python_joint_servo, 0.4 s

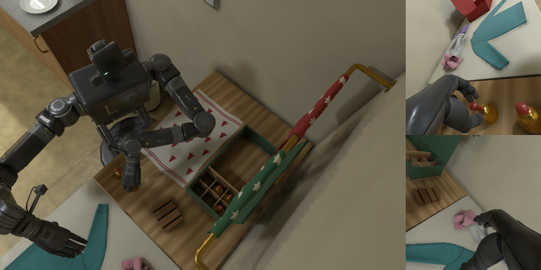R joints 102 65 -54 87 95 -92 -8, 520 -381 1062, 0 0 -100, 85 52 0, 96, tips 15 -12 123, 21 106 124, 4 106 125, -13 107 122, -28 104 102. L joints 92 8 -89 116 46 -79 70, 391 -132 836, 4 -3 -100, -77 64 -5, 29, tips 14 -25 125, 23 -69 125, 6 -69 125, -10 -40 66, -21 -39 59. Torso joints 183. Base. Camera 784 -97 2052, -32 28 -91, 54 84 7
right.servo_j([1.781, 1.140, -0.946, 1.515, 1.652, -1.599, -0.136])
right.gripper.move(0.096)
right.move_thumb(0.015, -0.012, 0.123)
right.move_index(0.021, 0.106, 0.124)
right.move_middle(0.004, 0.106, 0.125)
right.move_ring(-0.013, 0.107, 0.122)
right.move_little(-0.028, 0.104, 0.102)
left.servo_j([1.600, 0.138, -1.549, 2.018, 0.796, -1.373, 1.230])
left.gripper.move(0.029)
left.move_thumb(0.014, -0.025, 0.125)
left.move_index(0.023, -0.069, 0.125)
left.move_middle(0.006, -0.069, 0.125)
left.move_ring(-0.010, -0.040, 0.066)
left.move_little(-0.021, -0.039, 0.059)
torso.move(0.183)
base.move(0.000, 0.000, 0.000)

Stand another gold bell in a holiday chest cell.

left.servo_j([1.598, 0.141, -1.551, 2.019, 0.792, -1.371, 1.229])
left.gripper.move(0.024)
left.move_thumb(0.015, -0.028, 0.125)
left.move_index(0.023, -0.068, 0.125)
left.move_middle(0.006, -0.067, 0.125)
left.move_little(-0.020, -0.039, 0.059)
